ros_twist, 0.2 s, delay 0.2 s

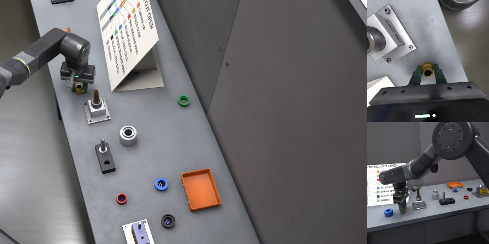R 524 478 13, 0 0 -100, -97 25 0, 30. Camera 510 -647 1582, 19 51 -84, 98 -18 12

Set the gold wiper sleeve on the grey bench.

twist: {linear: {x: -0.002, y: -0.001, z: 0.007}, angular: {x: 0.00, y: 0.00, z: 0.00}}
gripper: {position: 0.048}
